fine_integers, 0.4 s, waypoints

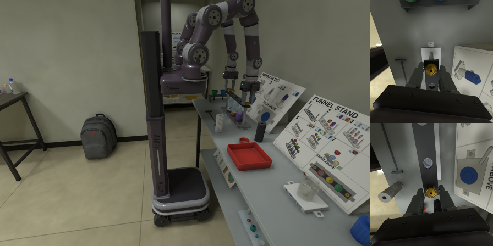R 386 -139 162, 0 0 -100, 100 8 0, 38. L 383 142 162, 0 0 -100, 98 -21 0, 38. Base. Camera -114 -1056 533, 13 88 -46, 99 -14 0
38646,-13946,16196,21262,23123,-35,3813,38346,14215,16189,24388,19780,12,3798,0,0,0

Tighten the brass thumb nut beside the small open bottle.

38588,-14007,16239,9096,30064,-33,3812,38299,14233,16198,13354,28435,13,3797,-88,-68,0
